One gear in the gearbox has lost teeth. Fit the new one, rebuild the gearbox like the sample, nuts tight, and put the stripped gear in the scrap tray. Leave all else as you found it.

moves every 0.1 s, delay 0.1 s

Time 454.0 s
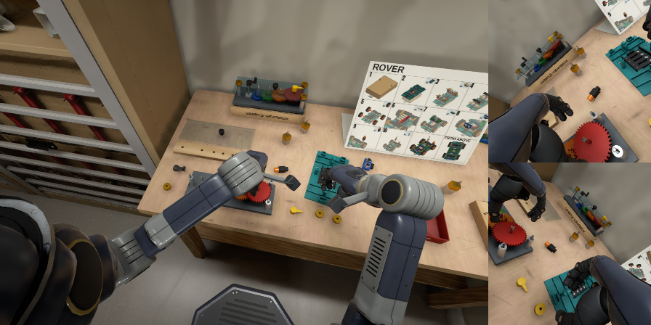C555 R556637320500600500478500598038t515521624i524573625m506574625r490540566l479539559e547632237 L507642338501600501475501403064t515493625i524413626m506414625r490460566l478461560e436626282 E512555

L484500532500499500500t500490500i500511500m500505500
L481503537t500492500i500505500m500505500
L481504538t500498500i500503500
L480504539500499500500t500501500m500501500
L479504539t500495499i500504499m500503499r500500499l501500499e491489516
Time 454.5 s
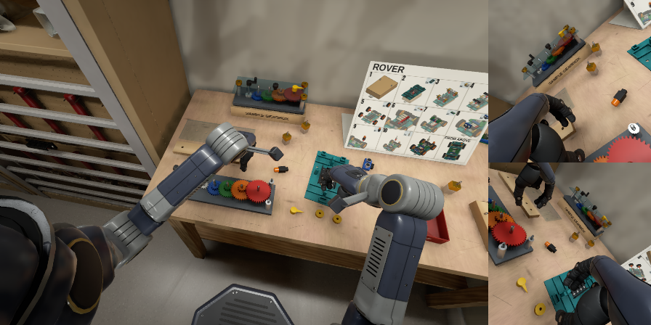C555 R556637320500600500478500598038t515521624i524573625m506574625r490540566l479539559e547632237 L497643357500600499476499403042t515482625i524425626m506425626r490460566l478461560e433622289 E512555

L480503537501499500500t500498500i500501500m500501500r501500500l501500500
L480503536
L481504537t500501500i500498500r500500501
L482503538501499500500i500499500
L483502538
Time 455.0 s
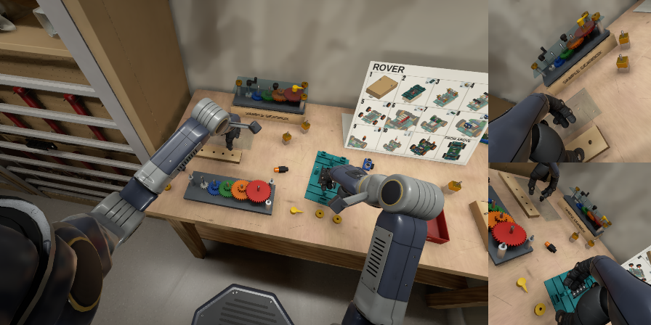C555 R556637320500600500478500598038t515521624i524573625m506574625r490540566l479539559e547632237 L486646379500600499477499403040t515481625i524426625m506426626r490460566l479461560e430615298 E512555

L483502537e498483520
L485506532
L487510527501499500500
L490513521
L493514517
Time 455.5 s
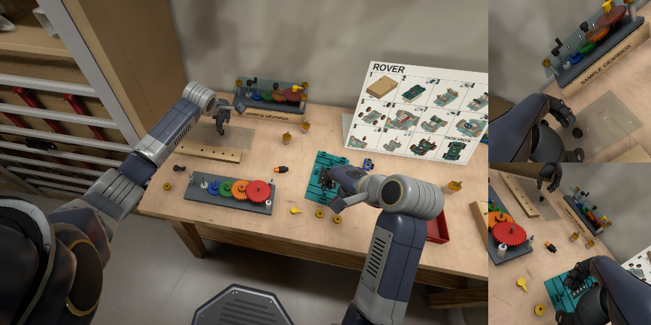C555 R556637320500600500478500598038t515521624i524573625m506574625r490540566l479539559e547632236 L478650397500600500478500402040t515481624i524425625m506426626r490460566l479461560e430608306 E512555

L496515512
L498514508
L498513503
L499511500
L500509498
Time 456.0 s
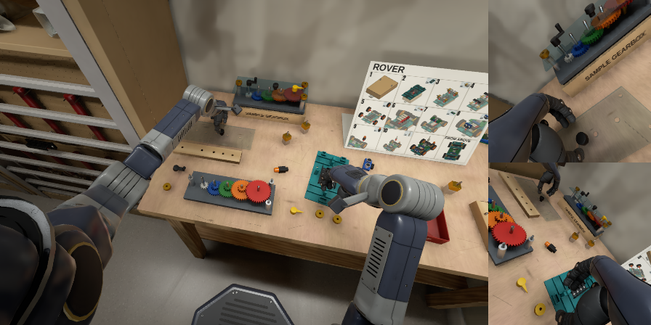C555 R556637320500600500478500598038t515521624i524573625m506574625r490540566l479539559e547632236 L476658403500600500479500402040t515481624i524425625m506426626r490460566l479461560e433608308 E512555

L500506499
L500503499
hold
hold
hold
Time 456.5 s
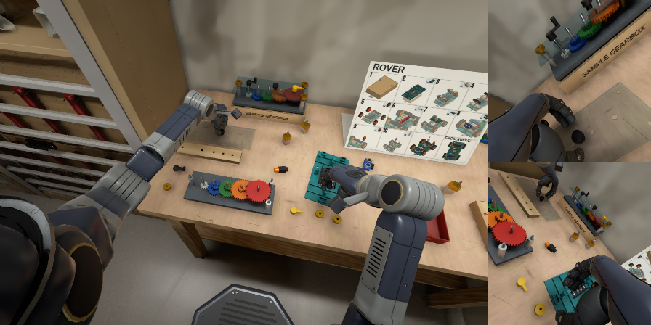C555 R556637320500600500478500598038t515521624i524573625m506574625r490540566l479539559e547632237 L476661403500600500479500402040t515481624i524425625m506426626r490460566l479461560e433608307 E512555

hold
L501501499
L501503499
L500504499
L500505499
L500505498
L500504498
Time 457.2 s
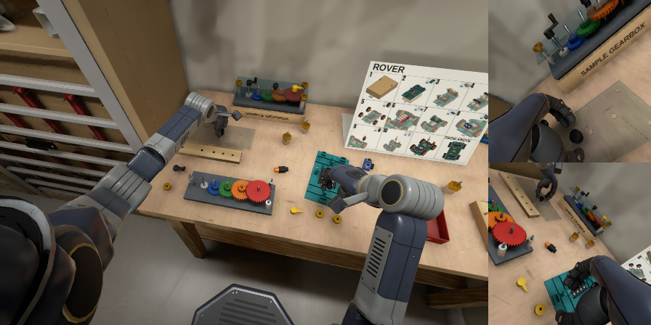C555 R556637320500600500478500598038t515521624i524573625m506574625r490540566l479539559e547632237 L476663403500600500479500402040t515481624i524425625m506426626r490460566l479461560e434609307 E512555

L500504499
L500503499
L500502499
hold
hold
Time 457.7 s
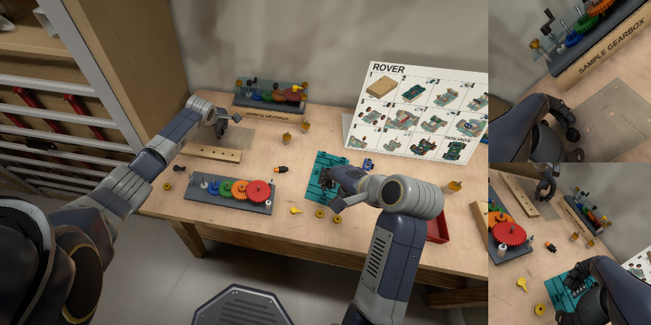C555 R556637320500600500478500598038t515521624i524573625m506574625r490540566l479539559e547632237 L476665403500600500479500402040t515481624i524425625m506426626r490460566l479461560e434609307 E512555

hold
hold
hold
L501499498
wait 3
Lt500492500i500509500m500509500
Lt500488500i500512500m500513500
